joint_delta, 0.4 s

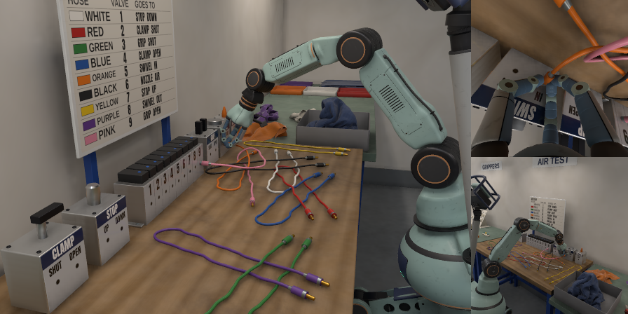R joints 20 20 83 20 38 -120, 630 -177 54, 48 -1 -87, 2 100 0, 6, tips 0 -18 146, 10 4 148, 1 3 145. Torso joints 73. Base. Camera 179 1203 461, 28 -91 -30, -96 -29 -1

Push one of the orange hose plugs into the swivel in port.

R494526461491510514505t500519491i472486480m516487485 B500500500
